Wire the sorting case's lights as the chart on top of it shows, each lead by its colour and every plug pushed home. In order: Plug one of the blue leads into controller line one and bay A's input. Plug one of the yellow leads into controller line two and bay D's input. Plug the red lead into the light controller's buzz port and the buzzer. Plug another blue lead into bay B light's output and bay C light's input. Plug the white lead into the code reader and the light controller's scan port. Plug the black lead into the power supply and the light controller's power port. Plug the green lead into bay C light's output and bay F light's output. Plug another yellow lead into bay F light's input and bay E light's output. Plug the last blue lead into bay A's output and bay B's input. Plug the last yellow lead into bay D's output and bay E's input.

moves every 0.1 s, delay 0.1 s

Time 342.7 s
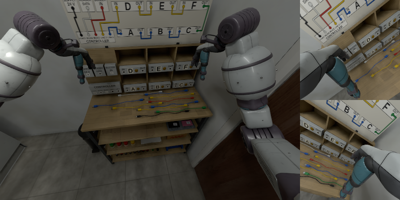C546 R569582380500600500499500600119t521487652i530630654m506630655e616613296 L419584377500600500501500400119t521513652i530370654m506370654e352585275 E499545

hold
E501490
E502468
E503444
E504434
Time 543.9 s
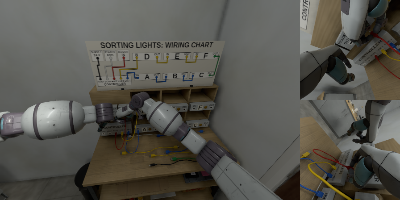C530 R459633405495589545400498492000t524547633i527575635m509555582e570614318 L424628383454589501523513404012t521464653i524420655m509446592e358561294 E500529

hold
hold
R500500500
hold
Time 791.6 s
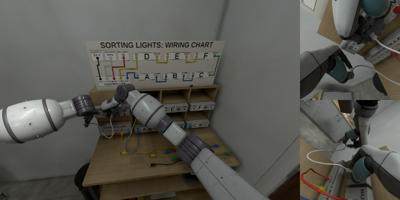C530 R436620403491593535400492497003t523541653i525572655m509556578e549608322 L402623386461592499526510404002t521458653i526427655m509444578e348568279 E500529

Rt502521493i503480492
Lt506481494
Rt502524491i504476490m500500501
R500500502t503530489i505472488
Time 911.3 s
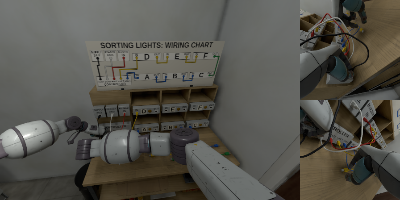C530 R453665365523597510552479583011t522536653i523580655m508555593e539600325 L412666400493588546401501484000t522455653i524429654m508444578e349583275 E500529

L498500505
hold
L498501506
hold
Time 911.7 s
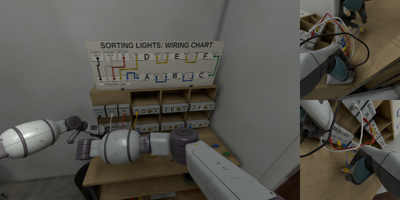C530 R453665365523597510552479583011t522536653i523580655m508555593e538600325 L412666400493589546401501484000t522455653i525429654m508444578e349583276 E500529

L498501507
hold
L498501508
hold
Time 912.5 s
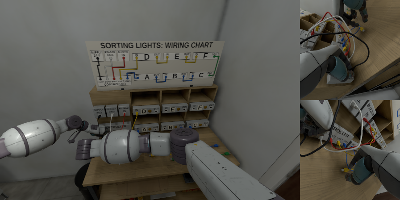C530 R453665365523597510552479583011t522536653i523580655m508555593e538600325 L412666401493589546401501484000t523455653i525429654m508444578e350583277 E500529

hold
L497501507t500482494i503515494
hold
L497502507
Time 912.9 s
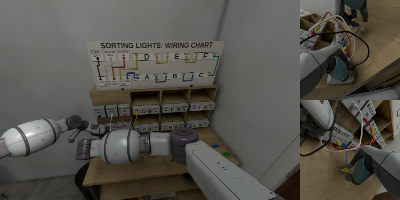C530 R453665365523597510552479583011t522536653i523580655m508555593e538600325 L412666402493589546401501484000t523455653i526429654m508444578e350584277 E500529

L497502507
L497502508
L496502508
L496502509
L496502509
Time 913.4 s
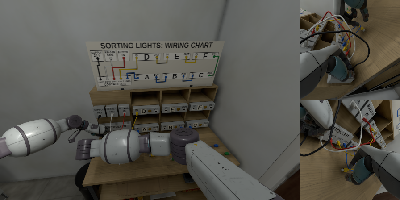C530 R453665365523597510552479583011t522536653i523580655m508555593e538600325 L412666403493589546401501484000t524454653i526428654m508444578e350584278 E500529

L496502509
hold
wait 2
L496503508
hold
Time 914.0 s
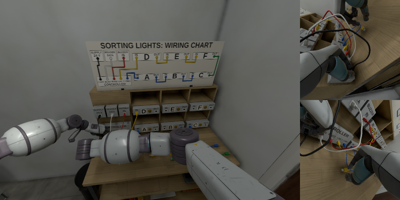C530 R453665365523597510552479583011t522536653i523580655m508555593e538600325 L411666403493589546401501484000t524454653i526428654m508444578e350584278 E500529

L496503508
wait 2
L497503506
L497502505
L498502503
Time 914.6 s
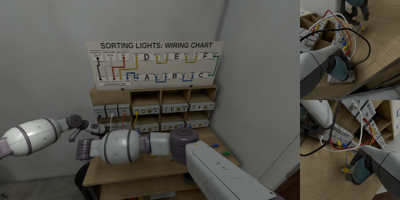C530 R453665365523597510552479583011t522536653i523580655m508555593e538600325 L411666404493589546401501484000t524454653i526428654m508444578e351584278 E500529

L499502502
L500501501
L500500501t500482494i501516495
L500500501
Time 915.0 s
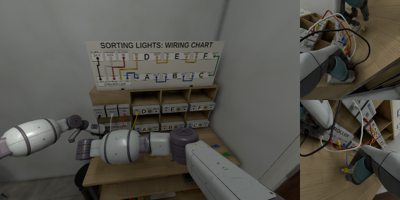C530 R453665365523597510552479583011t522536653i523580655m508555593e539600325 L412666403493588546401501483000t523454653i526428654m508444578e350584277 E500529

hold
hold
L500500500e499496501
hold
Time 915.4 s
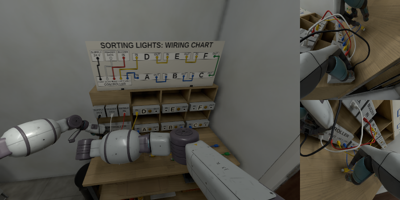C530 R453665365523597510552479583011t522536653i523580655m508555593e539600325 L412666402493588546401501483000t523454653i525428654m508444578e350583277 E500529

L500500500
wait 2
Lt501491497i501508497
Lt501500500i500501500
Lt500501500i500499500
hold
Lt500500499i500499500
Lt500501500i500499500
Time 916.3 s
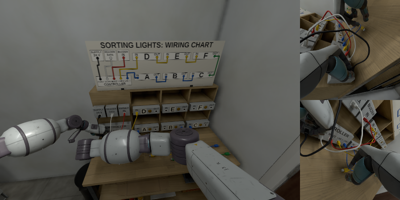C530 R453665365523597510552479583011t522536653i523580655m508555593e539600325 L412666402493588546401501483001t523457653i524426655m508444578e350583277 E500529

Lt500505500i500495500m500500501
Lt499508500i499492500m500500502
Lt499506500i499494500m500501509
Li499498500m500500507
Li500501500m500500505
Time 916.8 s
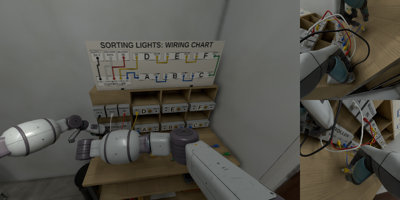C530 R453665365523597510552479583011t522536653i523580655m508555593e539600325 L412666402493588546401501483011t522464653i524418655m509445584e350583277 E500529

Li500502500m500500503
Lm500500503
Lm500500503
Lm500500503
R500499499 L500499499m500500503
R500498497 L500498499
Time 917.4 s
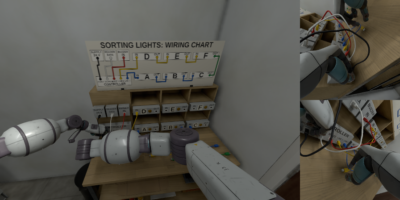C530 R453665365523597510552479583011t522536653i523580655m508555593e539600325 L412666402493588546401501483011t522464653i524420655m509445590e350583277 E500529

R500495495e501491504 L500495499m500500502
R501491493e501481508 L500491498
R502486490500499500500e502474510 L500488497
R504484488499498500500e503472510 L499487496
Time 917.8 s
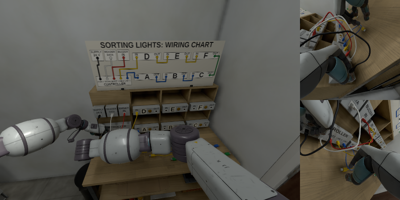C530 R453662362523597510552479583011t522536653i523580655m508555593e539594327 L412663401493588546401501483011t522464653i524420655m509445593e349581275 E500529

R506483487499496500500e508474509 L497488495
R509484488498493499500e514475509 L493490495
R513485489497490499500e518470510 L489494496
R515486490497488499500e522469509 L487496496
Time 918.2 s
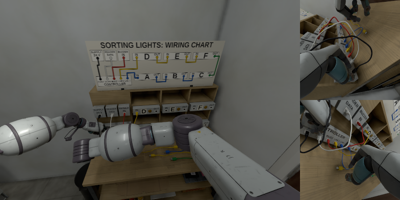C530 R456656357523597511545480587011t522536653i523580655m508555593e545582331 L410658399493588546401500483011t522464653i524420655m509445593e347579273 E500529

R515486490497487499500 L487496496
R516486490496487499500 L486497494
R517486491496487498500 L486498493
R516485491497487499500e527480504 L487497495
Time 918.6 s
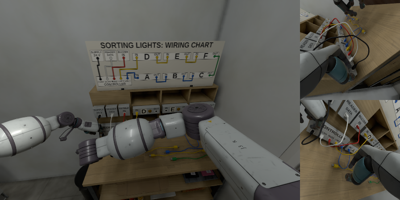C530 R462651353522597511529482594011t522536653i523580655m508555593e553575333 L405657398493588546401501483011t522464653i524420655m509445593e345578270 E500529

R516486491497487500500 L487498495
R519487492497488500500 L485498493500499500500
R524489495496490502500 L482495491500498500500
R530492498496492506500e551490494 L480493486500497500500
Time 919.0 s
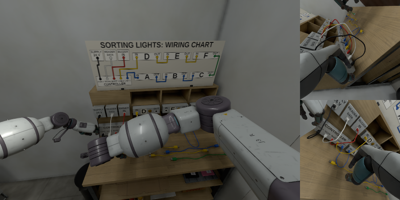C530 R470644349521597512509486599011t522536653i523580655m508555593e570566333 L398655394492588546402501483011t522464653i524420655m509445593e342576264 E500529

R535494500496494508500 L477492483500497500500
R538495502495495509500 L477492483500497500500
R536497502495496509500e565508479 L477493482500496500500
R534498502495496509500 L479494480499495500500
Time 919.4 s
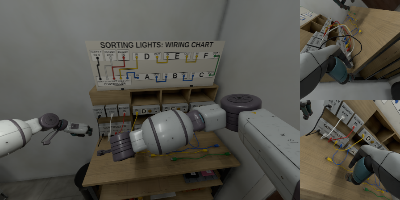C530 R484641349509599507501493600011t522536653i523580655m508555593e595566327 L388652388490588546402501478011t522464653i524420655m509445593e337572255 E500529

R525499500496497507500 L484493477499494500500
R514500500498498504500 L493492472497492499500
R504500500 L500490470496489498500
L504489469496488498500
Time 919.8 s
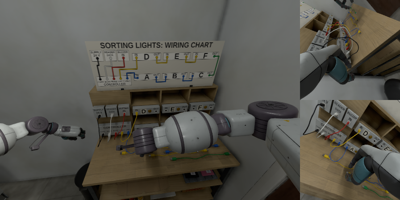C530 R493641349500600503497497600011t522536653i523580655m508555593e608567322 L383649377486589542405500467011t522464653i524420655m509445593e333567244 E500529

R500500500 L506489469496489498500
L507489468496489498500
L507489470496489498500
L506491474497490498500
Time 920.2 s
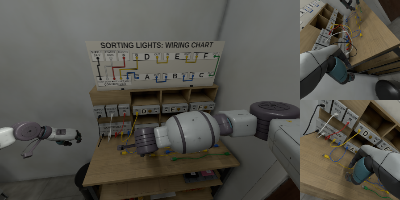C530 R493641349500600503497497600011t522536653i523580655m508555593e608567322 L385645363482592535412501452011t522464653i524420655m509445593e331561233 E500529

L504493479497492499500
L503495483497494499500
L503495488498496499500
L502496492499497499500
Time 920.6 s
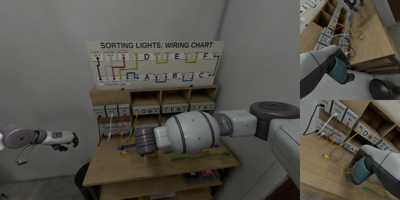C530 R493641349500600503497497600011t522536653i523580655m508555593e608567322 L386642355479593529418500443011t522464653i524420655m509445593e330558228 E500529

L501498496
hold
hold
L500500500
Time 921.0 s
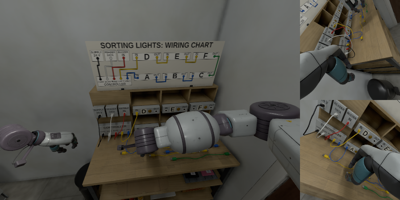C530 R493641349500600503497497600011t522536653i523580655m508555593e608567322 L387641353480594528420500441011t522464653i524420655m509445593e330557226 E500529

hold
Re502507499
R500500500e504524495
Re506537491
Re505541489
